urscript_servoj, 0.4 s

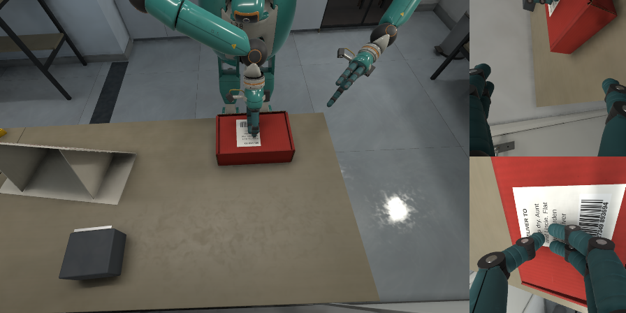R joints 102 32 -99 91 73 -62 -92, 527 -9 892, 38 0 -92, -92 0 -38, 4, tips 0 -12 145, 12 9 146, -12 9 146. L joints 24 91 -42 121 10 6 74, 454 251 963, 65 -67 -36, -37 14 -92, 126, tips 0 76 145, 12 -74 147, -12 -74 147. Torso joints 484. Base. Camera 979 -64 1491, -51 -1 -86, 3 100 -4
servoj([1.7754, 0.5498, -1.7348, 1.5828, 1.2792, -1.0827, -1.6025]) # right
rq_move(247) # right
set_thumb([0.000, -0.012, 0.145]) # right
set_index([0.012, 0.009, 0.146]) # right
set_middle([-0.012, 0.009, 0.146]) # right
servoj([0.4208, 1.5842, -0.7393, 2.1070, 0.1741, 0.0998, 1.2946]) # left
rq_move(0) # left
set_thumb([0.000, 0.076, 0.145]) # left
set_index([0.012, -0.074, 0.147]) # left
set_middle([-0.012, -0.074, 0.147]) # left
set_torso([0.484])
set_base([0.000, 0.000, 0.0000])

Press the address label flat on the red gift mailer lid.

servoj([1.7815, 0.5693, -1.7402, 1.7141, 1.2322, -1.1152, -1.4848]) # right
rq_move(235) # right
set_index([0.012, 0.015, 0.148]) # right
set_middle([-0.012, 0.015, 0.148]) # right
servoj([0.4207, 1.5852, -0.7380, 2.1079, 0.1745, 0.0994, 1.2947]) # left
set_base([0.000, 0.000, 0.0001])
